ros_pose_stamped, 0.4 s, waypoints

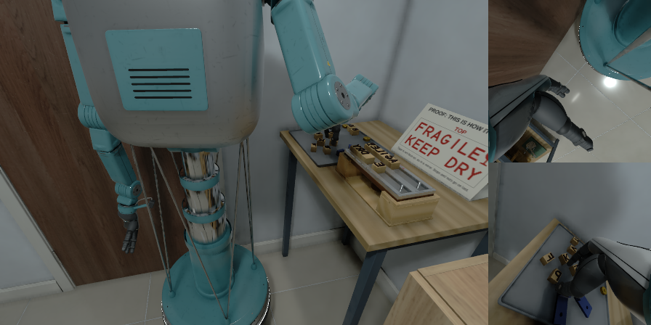R 177 -430 868, 0 1 -100, 99 16 0, 26, tips 15 18 124, 15 76 126, 6 44 74. L -74 279 542, -82 -3 -57, -54 -29 79, 96, tips 15 12 123, 21 -106 124, 4 -106 125. Base. Camera -648 -204 1268, 85 8 -52, 8 -100 -3
right_pose: {position: {x: 0.1767, y: -0.4298, z: 0.8678}, orientation: {x: -0.646, y: -0.763, z: -0.001, w: 0.003}}
right_gripper: {position: 0.0264}
right_thumb: {thumb_x: 0.0152, thumb_y: 0.0183, thumb_z: 0.1242}
right_index: {index_x: 0.0151, index_y: 0.0758, index_z: 0.1255}
right_middle: {middle_x: 0.0064, middle_y: 0.0436, middle_z: 0.0738}
left_pose: {position: {x: -0.0737, y: 0.2788, z: 0.5418}, orientation: {x: 0.716, y: -0.522, z: -0.364, w: 0.285}}
left_gripper: {position: 0.0960}
left_thumb: {thumb_x: 0.0152, thumb_y: 0.0120, thumb_z: 0.1231}
left_index: {index_x: 0.0212, index_y: -0.1057, index_z: 0.1242}
left_middle: {middle_x: 0.0041, middle_y: -0.1062, middle_z: 0.1253}
base: {forward: 0.0000, left: 0.0000, turn_left: 0.000}

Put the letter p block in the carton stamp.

right_pose: {position: {x: 0.1819, y: -0.4275, z: 0.8266}, orientation: {x: -0.661, y: -0.750, z: 0.003, w: 0.000}}
right_gripper: {position: 0.0263}
right_thumb: {thumb_x: 0.0153, thumb_y: 0.0184, thumb_z: 0.1242}
right_index: {index_x: 0.0151, index_y: 0.0759, index_z: 0.1255}
right_middle: {middle_x: 0.0064, middle_y: 0.0436, middle_z: 0.0736}
left_pose: {position: {x: -0.0737, y: 0.2786, z: 0.5418}, orientation: {x: 0.716, y: -0.522, z: -0.364, w: 0.285}}
